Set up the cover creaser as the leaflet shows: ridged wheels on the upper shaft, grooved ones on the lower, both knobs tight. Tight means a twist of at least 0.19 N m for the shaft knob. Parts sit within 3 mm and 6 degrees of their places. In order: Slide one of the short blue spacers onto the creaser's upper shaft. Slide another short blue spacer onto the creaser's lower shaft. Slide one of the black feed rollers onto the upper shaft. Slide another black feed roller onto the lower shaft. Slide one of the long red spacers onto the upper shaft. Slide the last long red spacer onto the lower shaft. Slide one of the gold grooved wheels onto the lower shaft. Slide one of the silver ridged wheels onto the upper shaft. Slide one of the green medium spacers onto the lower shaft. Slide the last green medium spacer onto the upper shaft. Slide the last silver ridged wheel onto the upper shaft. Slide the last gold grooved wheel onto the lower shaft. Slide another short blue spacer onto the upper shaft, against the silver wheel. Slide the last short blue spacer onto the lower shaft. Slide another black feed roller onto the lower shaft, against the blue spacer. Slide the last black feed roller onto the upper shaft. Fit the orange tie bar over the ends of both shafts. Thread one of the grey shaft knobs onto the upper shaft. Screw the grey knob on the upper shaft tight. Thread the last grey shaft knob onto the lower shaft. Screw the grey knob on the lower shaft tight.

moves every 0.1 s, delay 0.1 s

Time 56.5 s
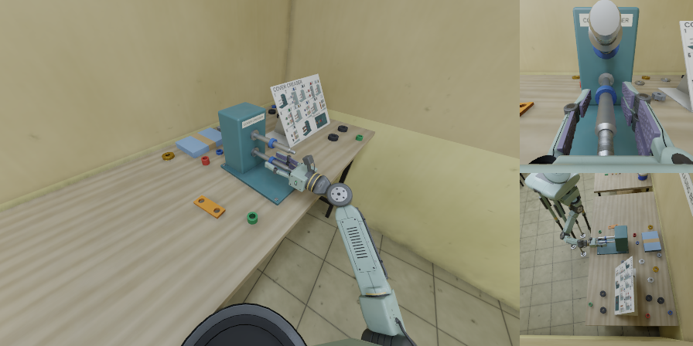C540 R515593381427500568568500573052e570632259 E488540

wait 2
R505500495
R512500489
R520500481
R525500475
R528500474
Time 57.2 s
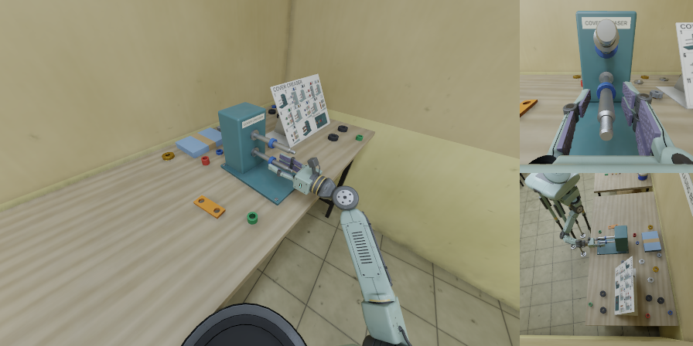C540 R520594376427500568568500573052e569634252 E488540

R528500474e498502477
R529500474
R528500474
R521500480
R514501487
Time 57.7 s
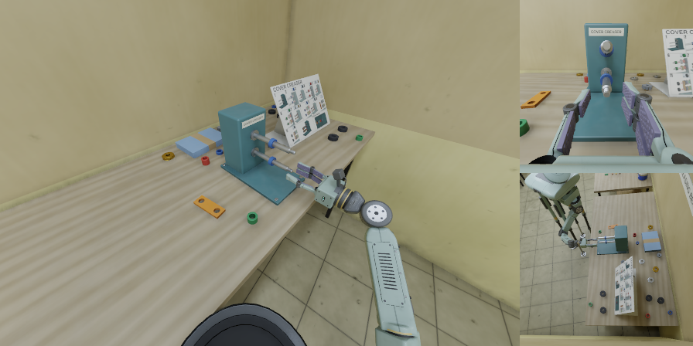C540 R535593362427500568568500573052e567636241 E488540

R507501494
hold
hold
hold
R502499502500498497500
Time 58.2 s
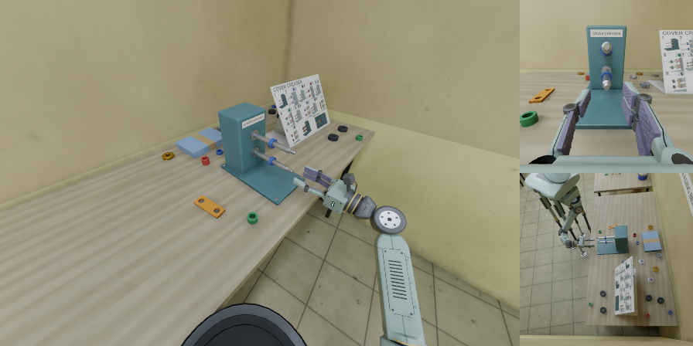C540 R537594360426500568568500574052e567636240 E488540

R505498505500496494500
R509497508500493491500
R511497509500491488500
R512496510501490486500
R512496510501491486500
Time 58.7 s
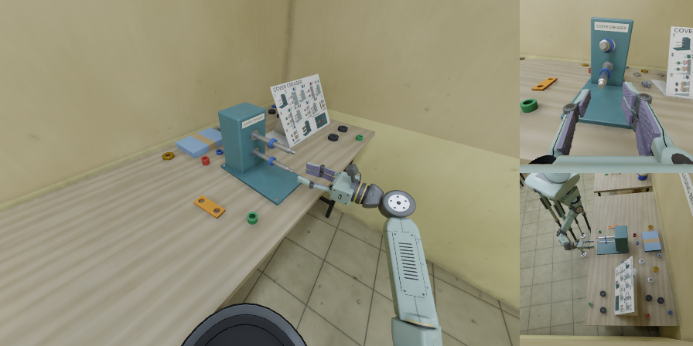C540 R542592364420513558557489581052e575625249 E488540

R511496510500491486500e517465523
R510495510500491486500
R510496510500491486500
R509497511501491486500
R508497512501491487500
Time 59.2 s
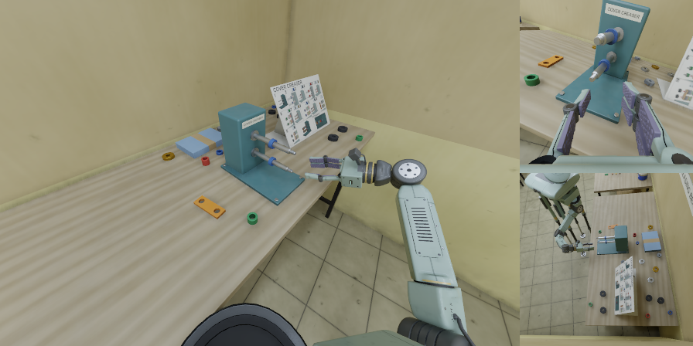C540 R547591369417533544538477589052e582609261 E488540

R506497512500490486500
R505498511500491486500
R504499511500491486500
R504500512501491486500
R503500512501490486500e498470524
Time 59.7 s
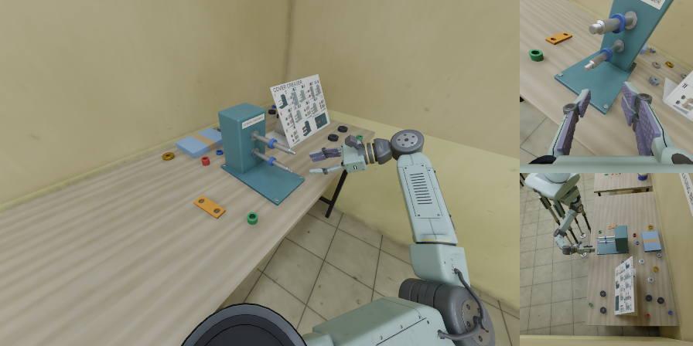C540 R550590375421553531516469594052e583594275 E488540

R504500511500490486500
R504499511500491486500
R504499512501491486500
R504500512501491486500
R504500512500491486500
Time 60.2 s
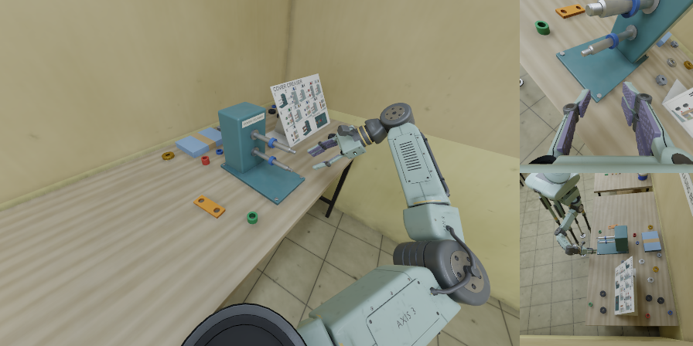C540 R552589382433572517489468594052e579580287 E488540

R504500512500491486500
R504500512501491486500
R504500512501491486500
R504500511500491486500
R503500510500490486504
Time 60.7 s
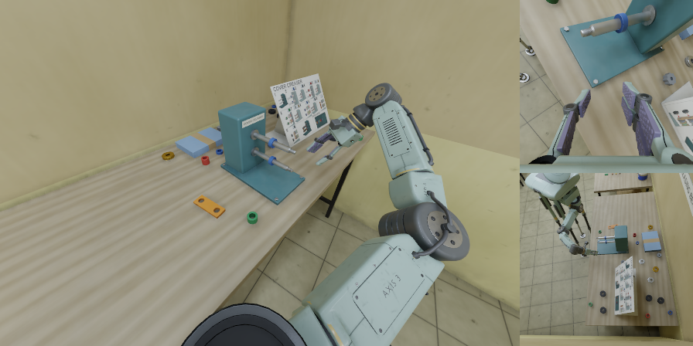C540 R554589387448585508468472590052e573569299 E488540

R501500509501489488500e487482515
R500500510502488489500
R499501508503487491500
R497501508503485493500
R496501507503484495500
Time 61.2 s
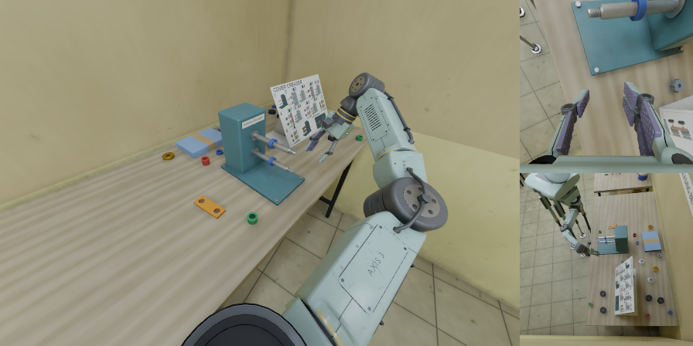C540 R554590392464593501442476578056e566563306 E488540

R495501506503485495504
R495502505503485494500
R494502506503484494505
R495502507503484495500e490490508
R495502507503484495500
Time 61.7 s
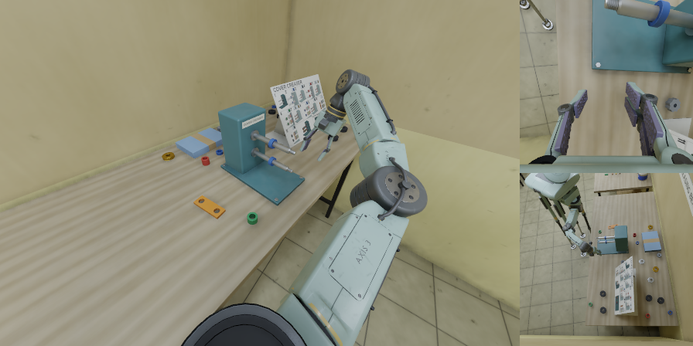C540 R551591395472596497421479557062e561561311 E488540

R495501506503484495500e491489505
R495502506503484495504
R495502506503485494500
R495502506503485494503
R495502506503485495500
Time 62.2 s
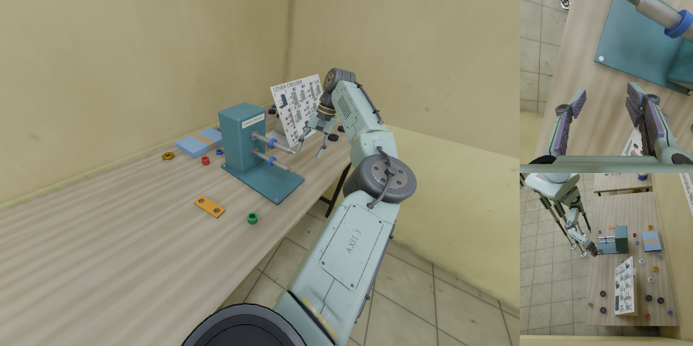C540 R549591398483598496406485532068e557558314 E488540

R495501506503484495500
R495502506503484495500
R495502507503484495505
R494502507503484495500
R494502506503484495504
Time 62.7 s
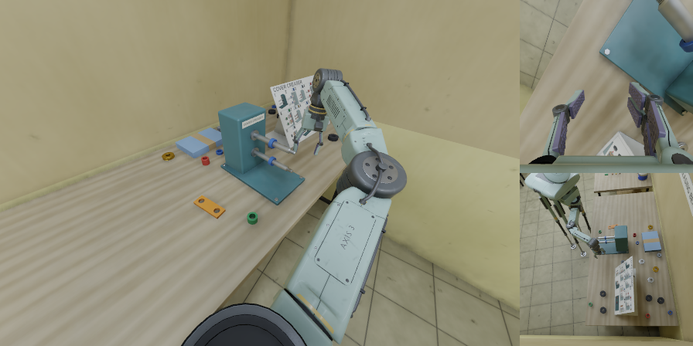C540 R546592401492600497401492506073e554557316 E488540

R495502505503485494500e498495501
R496502505502486495500
R497500505502489496500
R498500504502492498500
R499500502501496499500
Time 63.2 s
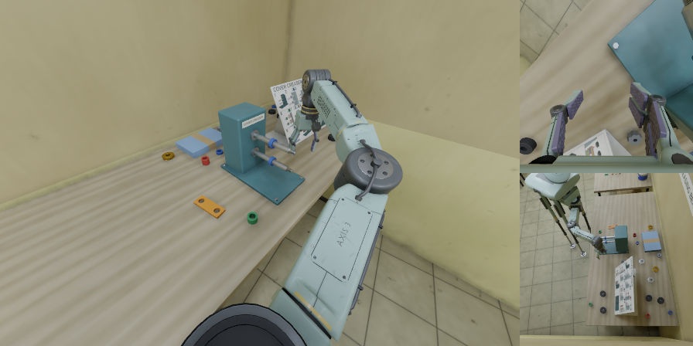C540 R544593404500600500401500483075e553556317 E488540

hold
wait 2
B500498501
B499496502
B499494503
B499493503
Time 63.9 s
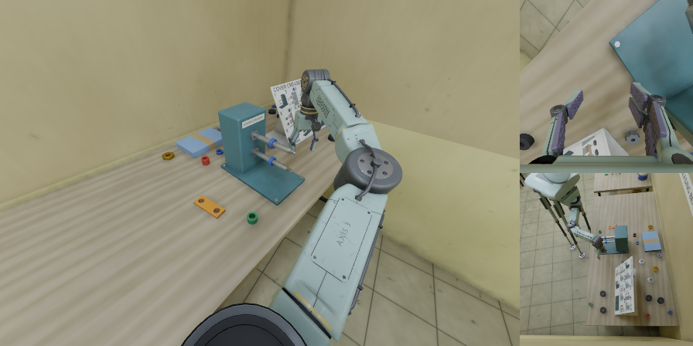C540 R544593404500600500401500483075e553556317 E488540

B499491504
B498488505
B497486506
B497484507
B497483508
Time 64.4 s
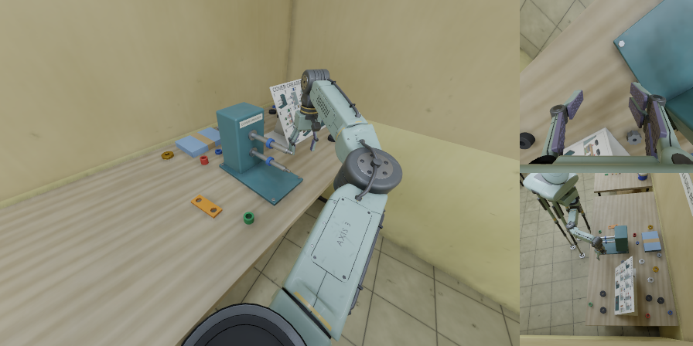C540 R544593404500600500401500483075e553556317 E488540

B497481509
B497479510
B496477510
B496475511
B496474512
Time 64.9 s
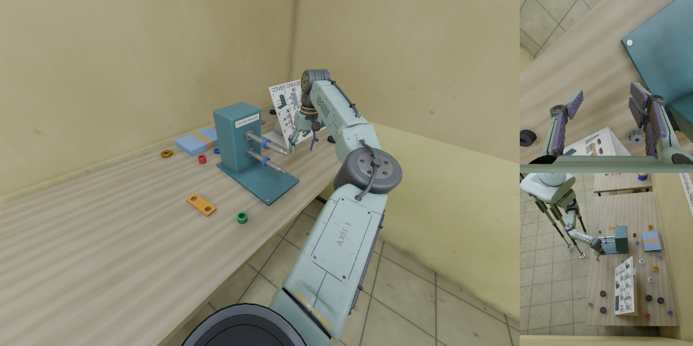C540 R544593404500600500401500483075e553556317 E488540

B496472513
B495471513
B495469514
B495467515
B495465516
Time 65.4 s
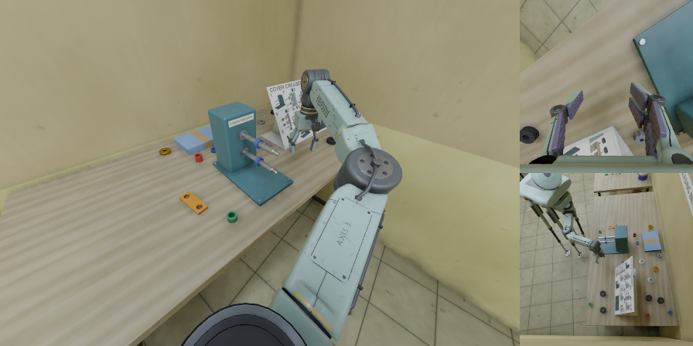C540 R544593404500600500401500483075e553556317 E488540

B494465516
B494463517
B494462517
B494460518
B494459518
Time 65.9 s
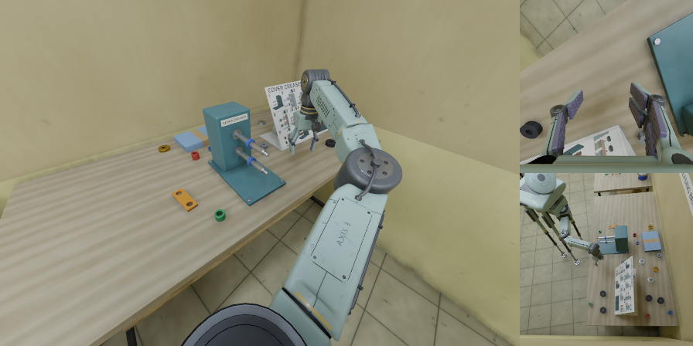C540 R544593404500600500401500483075e554556317 E488540

B493459519
B493458519
B493457520
B493455520
B493454521
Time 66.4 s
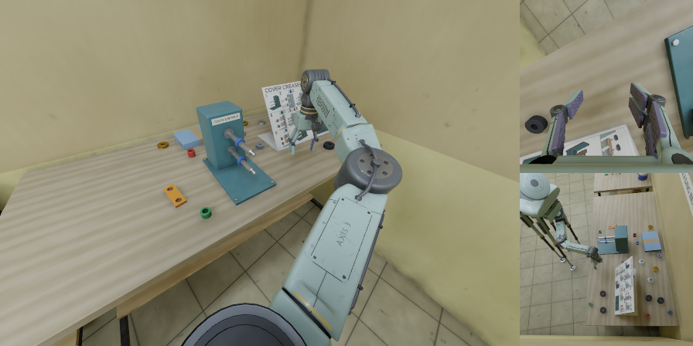C540 R544593404500600500401500483075e554556317 E488540

B493452522
B493453522
B493453521
B493452522
B493451522
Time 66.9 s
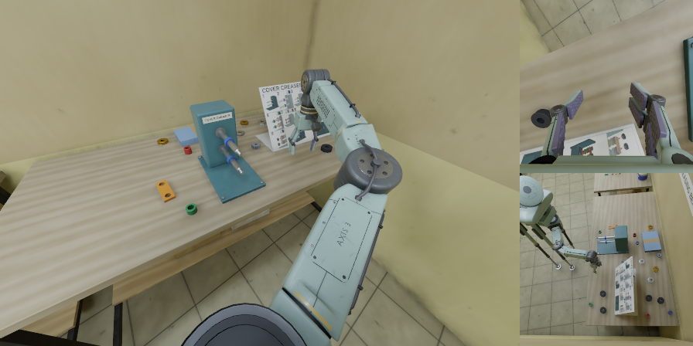C540 R544593404500600500401500483075e552556317 E488540

B492450523
B492451522
B492450522
B493450522
B493450523
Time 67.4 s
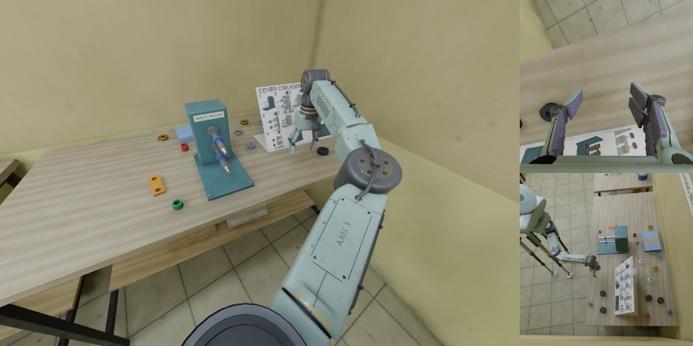C540 R544593404500600500401500483075e554556318 E488540

B493451523
B492450523
B492451522
B492450522
B493451522
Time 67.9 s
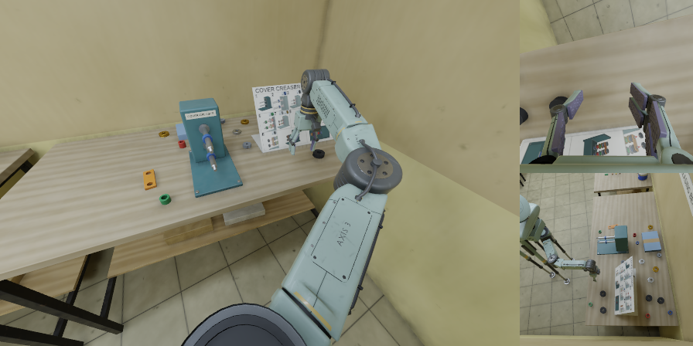C540 R544593404500600500401500483075e554556317 E488540

B493451522
B493452522
B492453522
B493454521
B493454521
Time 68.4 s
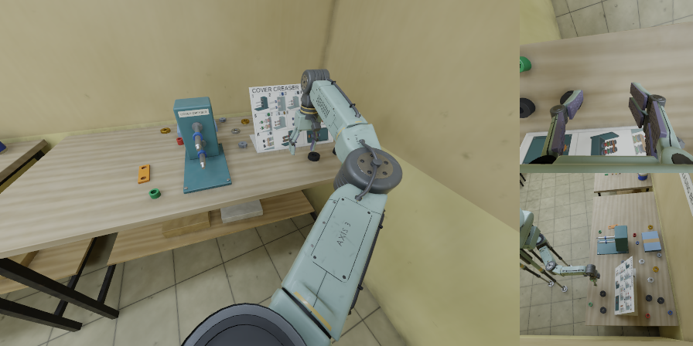C540 R544593404500600500401500483075e554556317 E488540

B493454520
B493456520
B493457520
B494459519
B494459519
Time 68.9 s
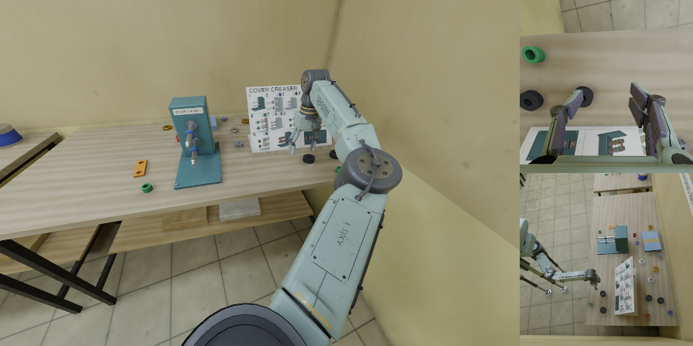C540 R544593404500600500401500483075e554556317 E488540

B494460518
B494461517
B494462517
B494464517
B494465516
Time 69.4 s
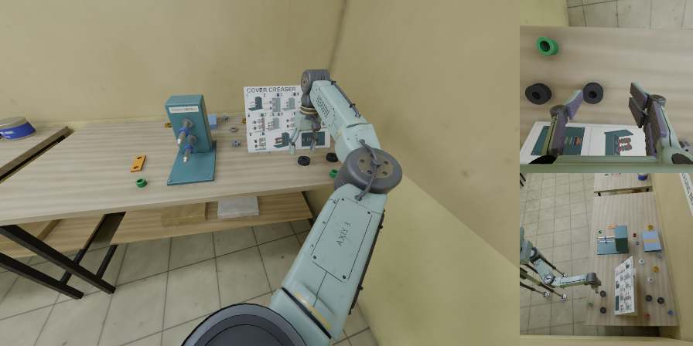C540 R544593404500600500401500483075e553556317 E488540

B495466515
B495469514
B495470514
B495472513
B496473512
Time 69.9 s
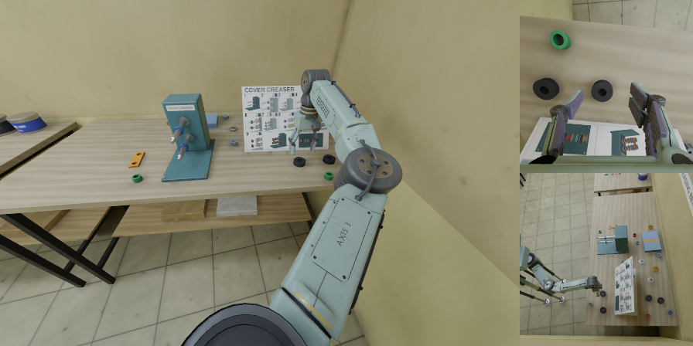C540 R544593404500600500401500483075e553556317 E488540

B496475511
B496477510
B496479510
B497481509
B498482508
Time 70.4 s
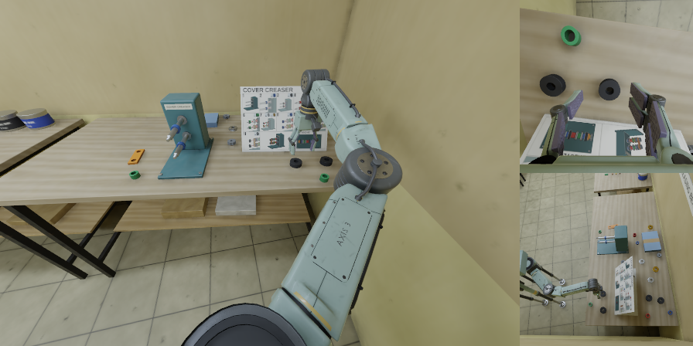C540 R544593404500600500401500483075e553556317 E488540

B498485507
B498486506
B498488505
B498490504
B498492504
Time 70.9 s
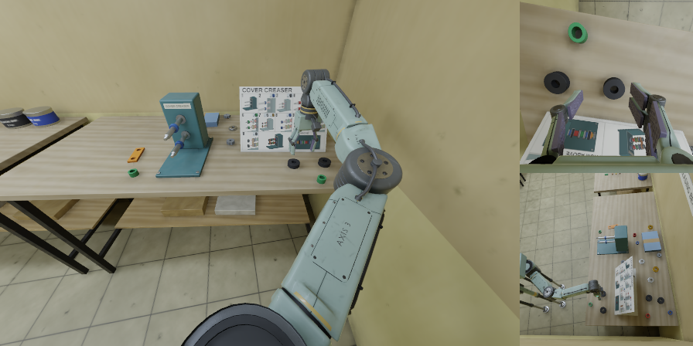C540 R544593404500600500401500483075e553556317 E488540

B499494503
B499496502
hold
hold
hold
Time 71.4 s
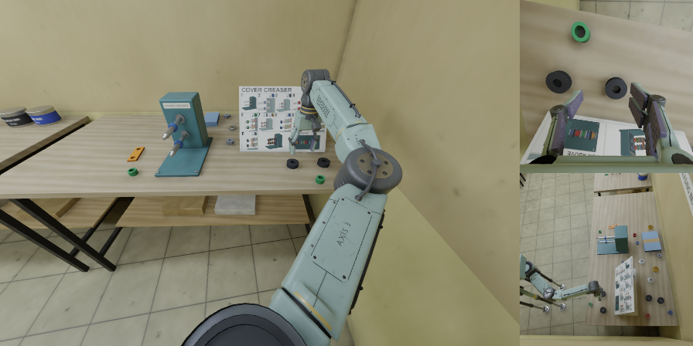C540 R544593404500600500401500483075e553556317 E488540

hold
hold
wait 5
R498503501500497500500
R496508502500493500500
R493513503500488500500
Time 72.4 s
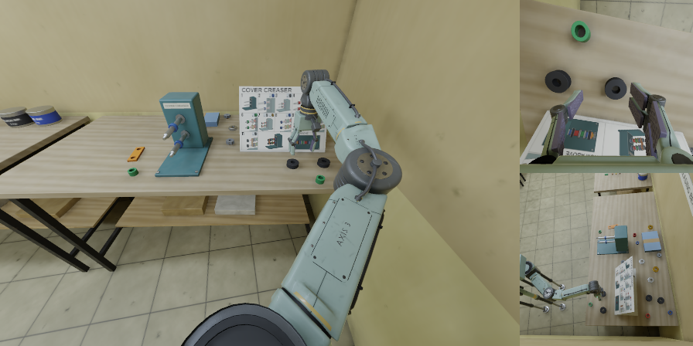C540 R543595404500600500403500477075e553557317 E488540

R492517504500484500500
R490518504500483500500
R490519504500483500500
R491518504500483500500
R493520504500483500500
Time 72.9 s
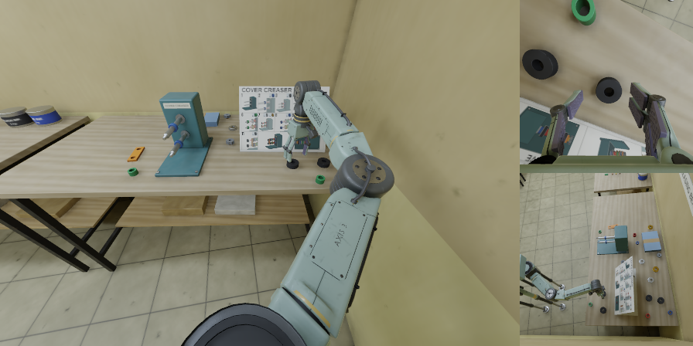C540 R539603406500600500413500451075e552562319 E488540

R495521503500489500500e501508501
R497521502500494500500
R499517501
R500513500
hold
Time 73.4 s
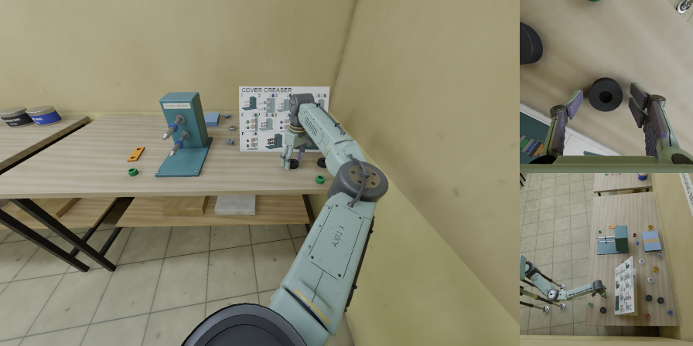C540 R537612407500600500419500442075e553566319 E488540

hold
R500500500
hold
R500500500500500500466
hold
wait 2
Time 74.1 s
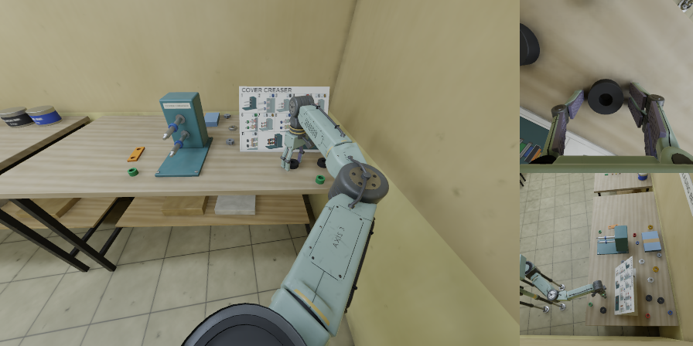C540 R537613407500600500419500442063e553567319 E488540

hold
hold
hold
hold
hold
